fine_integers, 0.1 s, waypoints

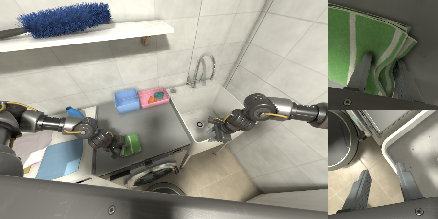R 432 -224 437, 10 28 -95, 99 0 11, 40. L 371 289 320, 21 -21 -96, -39 88 -27, 36. Base. Head 5 50. Camera 127 7 1006, 64 6 -77, 9 -100 0
43152,-22434,43663,-20931,-21343,-4163,3998,37109,28921,32013,-6422,28883,-3725,3554,0,0,0,889,8713

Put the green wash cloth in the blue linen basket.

43157,-22433,43650,-20983,-21421,-4211,3998,37195,28730,31934,-6437,28849,-3734,3315,-2,1,-12,829,8728
